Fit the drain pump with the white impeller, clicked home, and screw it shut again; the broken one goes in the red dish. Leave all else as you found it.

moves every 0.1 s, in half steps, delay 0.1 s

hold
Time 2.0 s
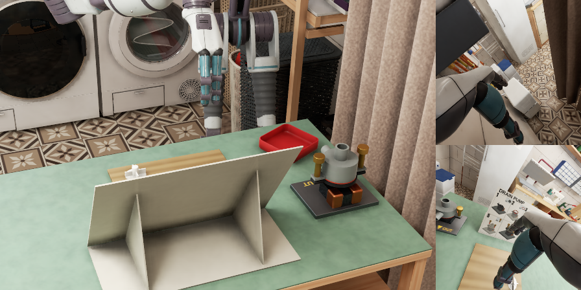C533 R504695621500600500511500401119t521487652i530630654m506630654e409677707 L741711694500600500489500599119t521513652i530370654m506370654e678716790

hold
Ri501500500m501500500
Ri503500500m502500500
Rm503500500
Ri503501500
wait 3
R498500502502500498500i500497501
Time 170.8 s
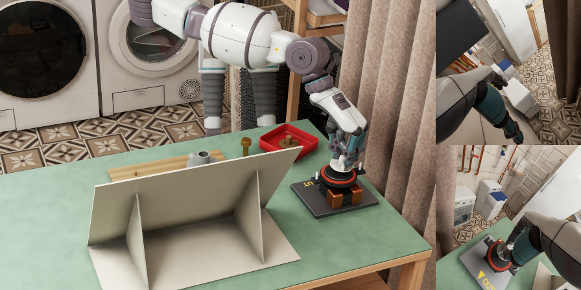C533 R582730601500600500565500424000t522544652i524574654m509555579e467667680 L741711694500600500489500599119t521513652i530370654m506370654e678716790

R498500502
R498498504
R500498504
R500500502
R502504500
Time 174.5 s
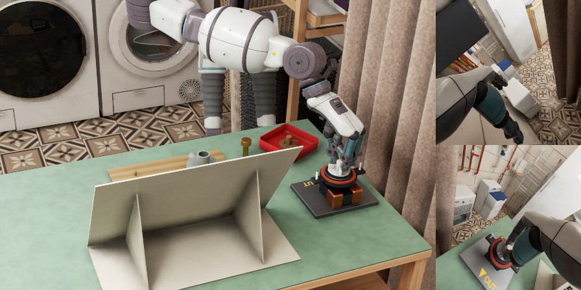C533 R581734602501600498565498424000t522544652i524574654m509555579e465670681 L741711694500600500489500599119t521513652i530370654m506370654e678716790

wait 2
Rt503515496i502487496
R502502500t501505499i501496499
R502500500t500499500i500501500
hold
Ri500501500
Rt500500499
Rt500498500i499503500
Rt500494500i499506500m500499503
Rt500492500i499506500m500500505
Rt500495501m500497507
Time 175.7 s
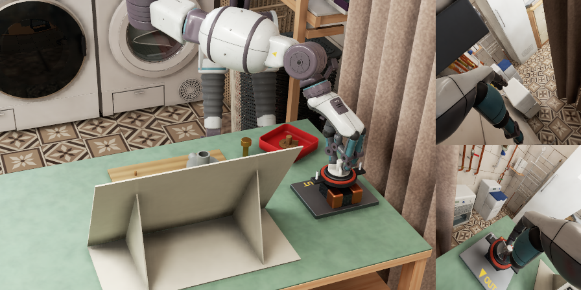C533 R581734602500600498565498424009t522538653i523579654m509555580e466669681 L741711694500600500489500599119t521513652i530370654m506370654e678716790

Rm500500508
hold
Rm500501505
hold
R500498498m500500503
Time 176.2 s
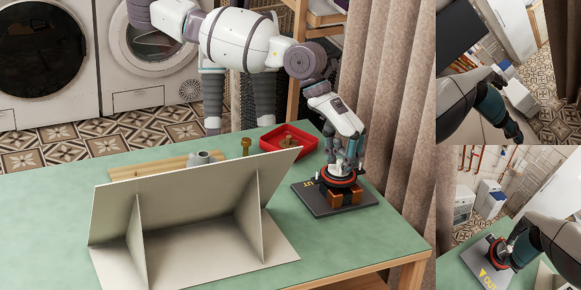C533 R581734602500600498565498424014t521534653i523582654m509554590e466669681 L741711694500600500489500599119t521513652i530370654m506370654e678716790

R498486498
R498472500
R498458502
R500452502
R500454500
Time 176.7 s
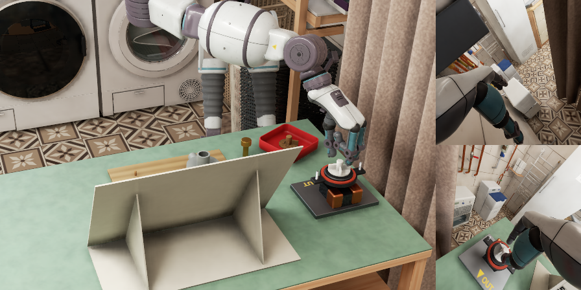C533 R581728601501600498565498424014t521534653i523582654m509554592e465667681 L741711694500600500489500599119t521513652i530370654m506370654e678716790

R502468500
R502484500 L500502500
hold
R500498498
hold
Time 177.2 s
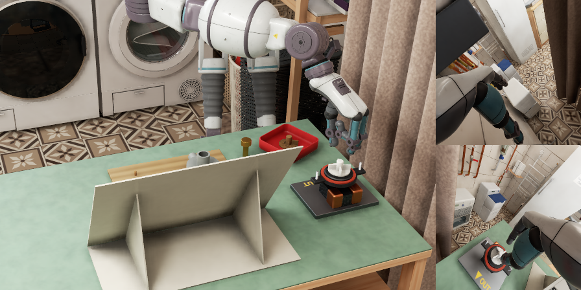C533 R581722602500600498565498424014t521534653i523582654m509554592e464664680 L741711694500600500489500599119t521513652i530370654m506370654e678716790

Ri500501501
Rt500495501i500507502m499500506
Rt499481503i501519503m498507528
Rt500465501i505535501m497535553
Rt500461498i508538498m501563553
Rt501470496i505525497m502562532
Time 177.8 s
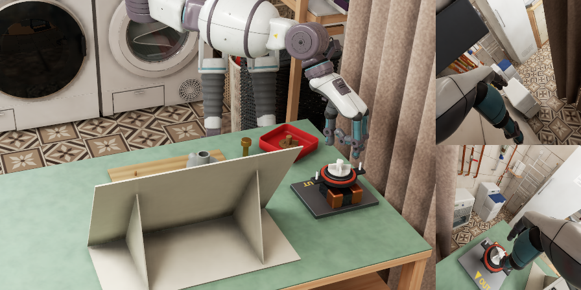C533 R581722601500600498565498424046t521516656i525603658m507561623e465664680 L741711694500600500489500599119t521513652i530370654m506370654e678716790

Ri506513497m502544509
Rm501521500
hold
R496500502t500501500i501498500m500498499
R481502504t500505501i500494501m500492500e480494502
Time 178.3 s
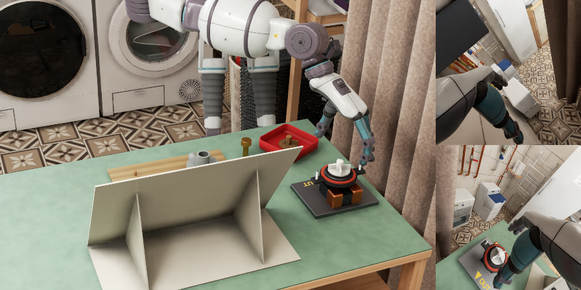C533 R581722601500600498565498424119t522487652i533630654m509630655e465664680 L741711694500600500489500599119t521513652i530370654m506370654e678716790

R463504506t500508501i500491500m500489500e463494504
R435504509502500500500t499510501i500490500m500489500e438498511
R416506515t499510500i500490500m500489500e422502518
R402506517t499510500i500490500m500489500e409502522
R399504519504500500500t500511500i500490500m500489500e409500526
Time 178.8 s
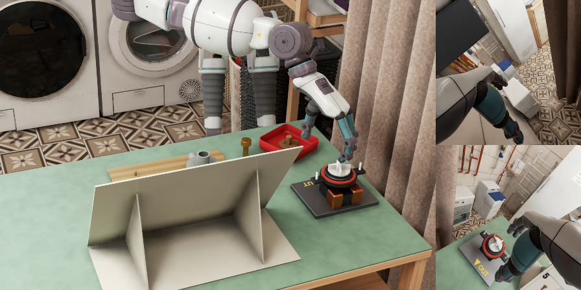C533 R570723603500600498565499424097t521498653i533616654m509615654e453664682 L741711694500600500489500599119t521513652i530370654m506370654e678716790

R395506519t500511500i500489500m500489500e410500530
R396506517t500511500i500489500m500489500e410500534
R396510517t500511500i500489500m500489500e411500539
R395510519t500510500i500489500m500489500e415500541
R393504518t500510500i500490500m500495500e417496545
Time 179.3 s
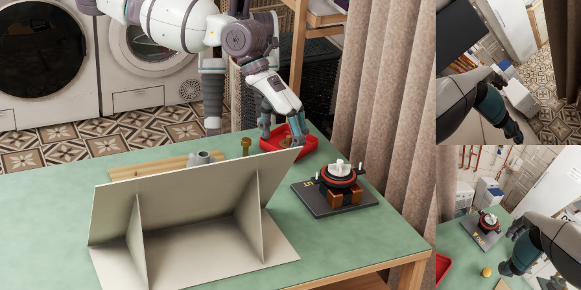C533 R546724608500600499565499424067t521513653i533601655m509600654e430664690 L741711694500600500489500599119t521513652i530370654m506370654e678716790

R393506518t500509500i500495500m500495500e418494547
R393508518t500499500i500499500m500499500e420494550
R395508519t501506499i500496499m500494499e424494552
R401506519t500501500i500499500m500499500e432494551
R413504519e443492546
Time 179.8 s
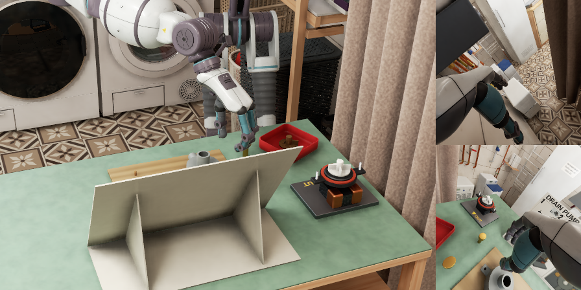C533 R516726613500600499565499424046t521523653i533590654m509590654e409663703 L741711694500600500489500599119t521513652i530370654m506370654e678716790

R434504513t500509499i500496500m500497499
R457504507t500501500i501500500m500501500
R479502504i500501500
hold
R500500500
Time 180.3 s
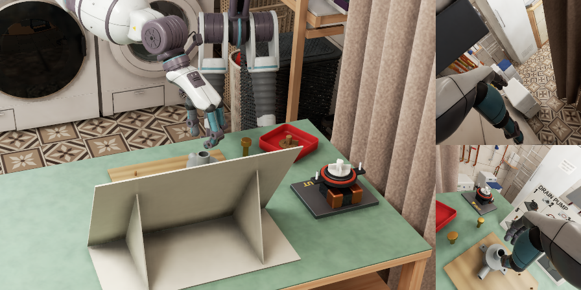C533 R501727616500600500565500424040t521528653i534588654m509589654e398662711 L741711694500600500489500599119t521513652i530370654m506370654e678716790

hold
R500502500
R500516498500498500500
R502534496500494500500t500501500i500499500m500499500
R504548496500492500500i500501500m500501500
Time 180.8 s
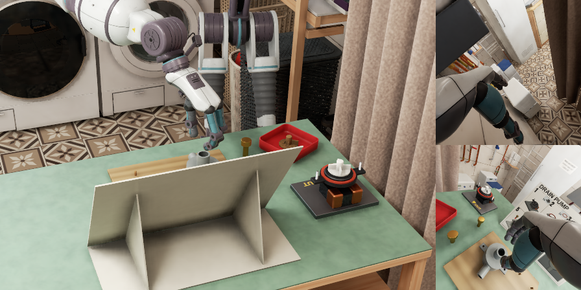C533 R501729616500600500566500425042t521527653i533589654m509589654e399662711 L741711694500600500489500599119t521513652i530370654m506370654e678716790

R502552496500492500500t501507499i500497500m500497500
R500546498t500501500i500499500m500499500
R500536500i501500500m500500501
R500520502t500509499i500496499m500496499
Rt500499500i500499500m500499500
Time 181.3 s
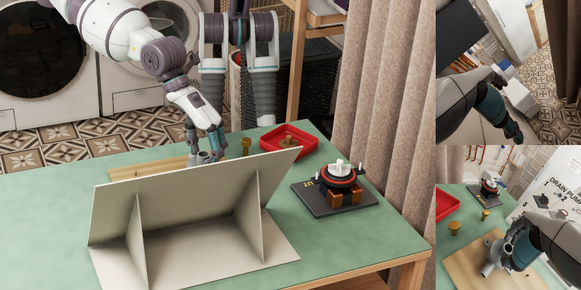C533 R501740616500600500569500428038t522530653i534588654m509588655e401667711 L741711694500600500489500599119t521513652i530370654m506370654e678716790

Rt500503500i500498500m500497499
Rt501508499i499496500m500495499
Rt501517496i499491499m500491498
Rt499497501i500501501m500501501
Rt499499500i501500500m500501500
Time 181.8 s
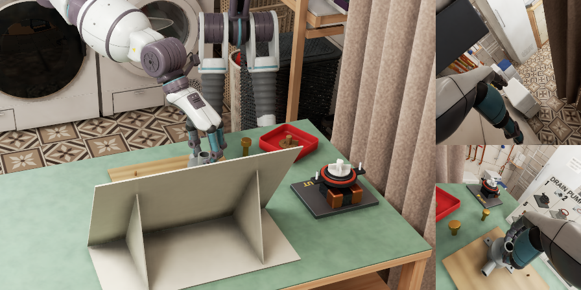C533 R501740616500600500569500428025t522538652i533583654m509582653e401668711 L741711694500600500489500599119t521513652i530370654m506370654e678716790

Rt500509498i500495499m500496499
Rt502521494i499489497m500490497
Rt502522493i498489497m499489497
Rt502521493i498488497m499489497
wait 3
R500488500m500490496e500488496
R502474500
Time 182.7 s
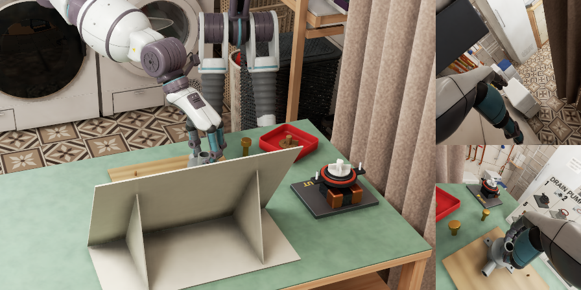C533 R502740616500600500569500428022t521539652i533582654m508581654e401668711 L741711694500600500489500599119t521513652i530370654m506370654e678716790

R502454500
R506442501
R532434498
R563434491
R588444485e552480451
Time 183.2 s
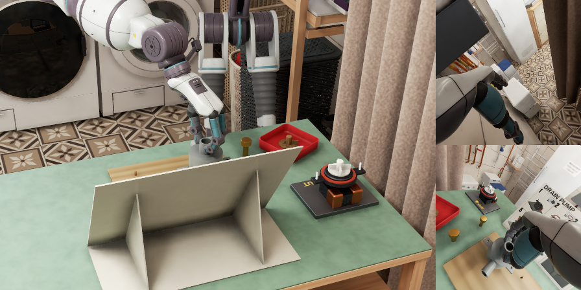C533 R504729616500600500569500428022t521539652i533582654m509581654e401663710 L740711694500600500489500599119t521513652i530370654m506370654e678716790

R595450480500502500500e560480448
R601452481e568482447
R600454483500502502500e572486450
R602460483500502502500e578486450
R604466483500504500500e582488453
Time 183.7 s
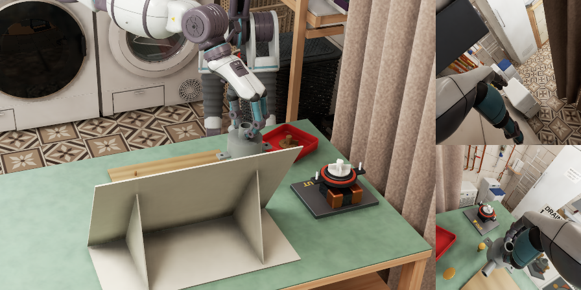C533 R528716611500600500569500427022t521539652i533582654m509581654e417659697 L741711694500600500489500599119t521513652i530370654m506370654e678716790

R609472482e585490455
R611480480498502500500e591492456
R613488478e597494460
R611492480498502500500e600496465
R611496482e600498471
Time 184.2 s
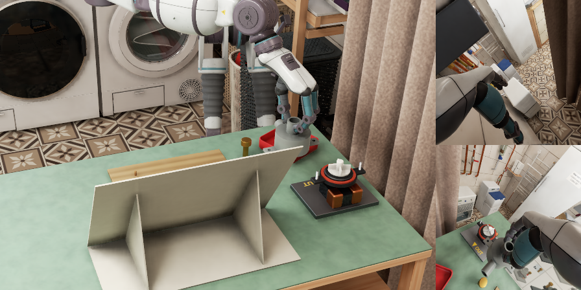C533 R555710606500600501567501426022t521539652i533582654m509581654e440656685 L741711694500600500489500599119t521513652i530370654m506370654e678716790

R606504483498502500500e597502476
R588518485e582508483
R566530489e561514491
R533542494e532522498
R510538497e512520501
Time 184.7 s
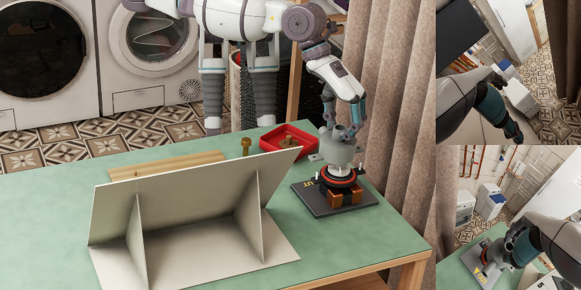C533 R580712602499600501566501425022t521539652i533582654m509581654e463657679 L741711694500600500489500599119t521513652i530370654m506370654e678716790

R496524498
hold
hold
hold
R500502500500502500500
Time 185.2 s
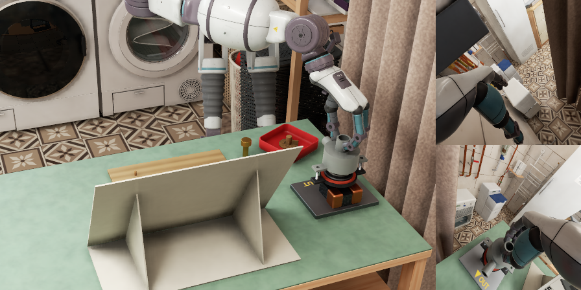C533 R581718602500600500566500425022t521539652i533582654m509581654e464660679 L740711694500600500489500599119t521513652i530370654m506370654e678716790

R500502500500504500500
R500504502500508500500
R500506502
R500510502
R498512500
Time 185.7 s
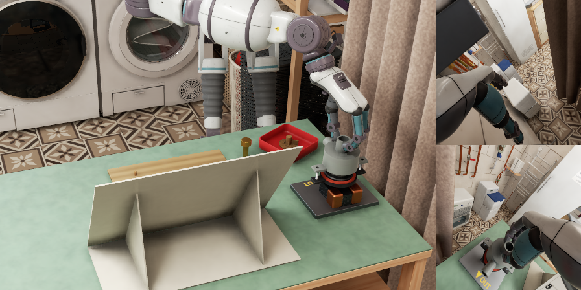C533 R581719602500600500563500422022t521539652i533582654m509581654e465661679 L741711694500600500489500599119t521513652i530370654m506370654e678716790

R498512498
R500500500
hold
R500494498
hold
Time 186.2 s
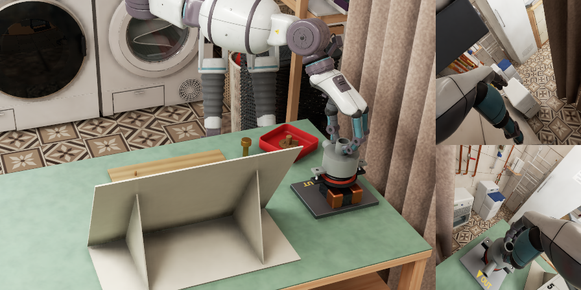C533 R581720602500600500563500422022t521539652i533582654m509581654e465661679 L741711694500600500489500599119t521513652i530370654m506370654e678716790

hold
hold
hold
hold
R500502500
R502502500500498500500
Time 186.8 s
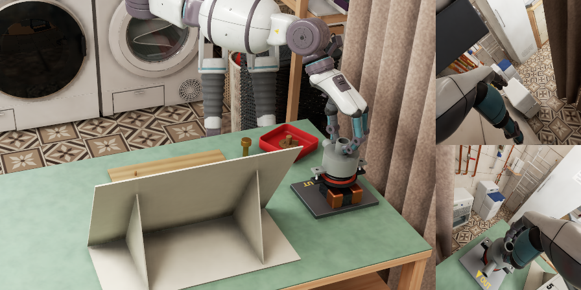C533 R581720602500600500563500422022t521539652i533582654m509581654e465661679 L741711694500600500489500599119t521513652i530370654m506370654e678716790

R502502502500496500500
R500502502
R496502502500500500500
R496502500500504500500
R496502496
